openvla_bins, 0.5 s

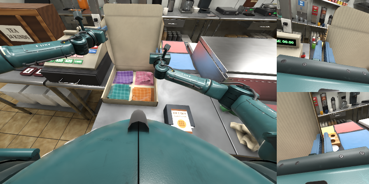R 126 -262 577, 8 -78 62, 100 6 -6, 8. L -189 -352 509, 27 -76 59, 96 22 -16, 8. Base. Head 0 52. Camera 498, 0 -62 -79

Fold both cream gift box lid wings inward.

125 128 127 129 150 156 19 128 128 128 128 128 128 19 128 128 128 128 128
